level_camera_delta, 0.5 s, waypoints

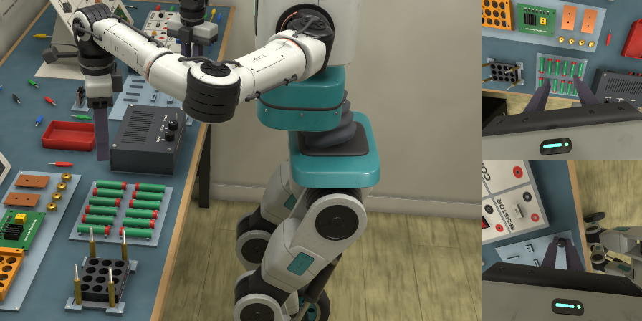R -97 964 1962, 0 100 0, 89 0 -46, 20. L -245 823 1365, 0 100 0, -20 0 98, 60. Base. Camera 984, 2 53 85, 100 -4 0

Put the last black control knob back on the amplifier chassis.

R499464490500500500480 L500500500 B500500500
